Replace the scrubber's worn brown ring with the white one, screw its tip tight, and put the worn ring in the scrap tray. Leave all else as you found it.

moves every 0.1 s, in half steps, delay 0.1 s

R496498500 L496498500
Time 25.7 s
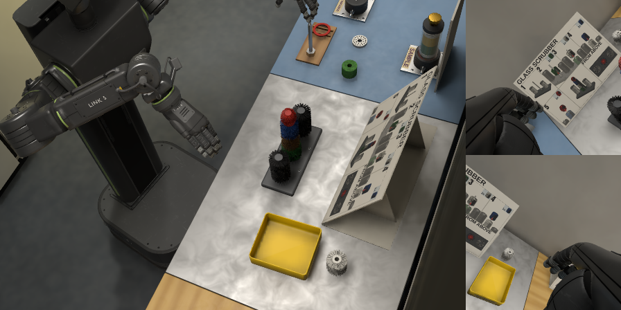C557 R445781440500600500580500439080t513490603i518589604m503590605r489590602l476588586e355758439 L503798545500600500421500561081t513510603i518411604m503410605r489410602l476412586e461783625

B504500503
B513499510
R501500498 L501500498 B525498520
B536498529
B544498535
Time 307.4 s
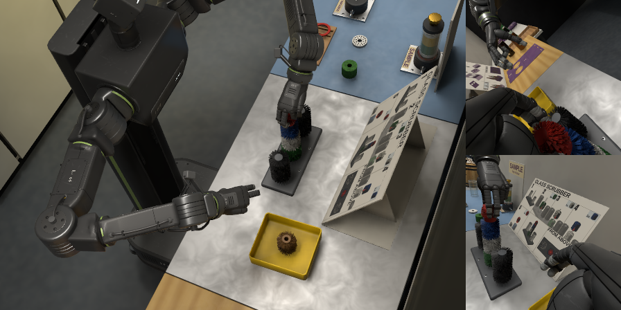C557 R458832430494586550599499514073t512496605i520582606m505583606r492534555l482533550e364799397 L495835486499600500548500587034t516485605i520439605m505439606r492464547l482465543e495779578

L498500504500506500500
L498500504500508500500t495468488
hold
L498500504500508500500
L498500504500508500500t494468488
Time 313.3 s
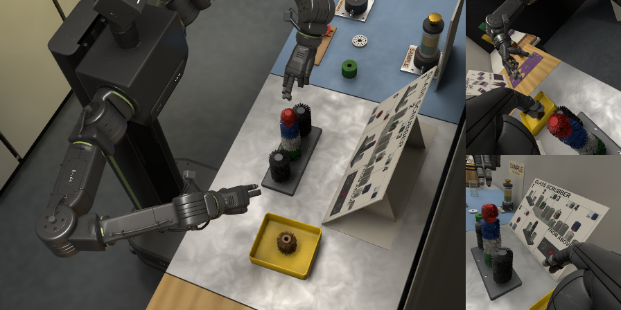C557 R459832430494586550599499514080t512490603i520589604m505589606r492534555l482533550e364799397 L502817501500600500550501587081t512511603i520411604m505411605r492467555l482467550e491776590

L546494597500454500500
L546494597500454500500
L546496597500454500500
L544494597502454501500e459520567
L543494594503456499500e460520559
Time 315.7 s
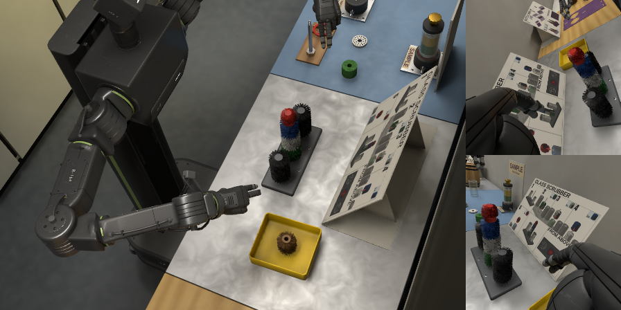C557 R458832430494586550599499514080t512490603i520589604m505589606r492534555l482533550e364799397 L522814539500600499488501599081t512511603i520411604m505411605r492467555l482467550e476785620

hold
hold
hold
hold
hold
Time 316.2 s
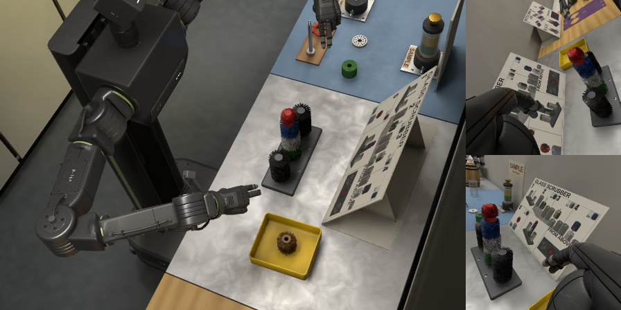C557 R458832430494586550599499514080t512490603i520589604m505589606r492534555l482533550e364799397 L522814539500600499488501599081t512511603i520411604m505411605r492467555l482467550e476785620

done
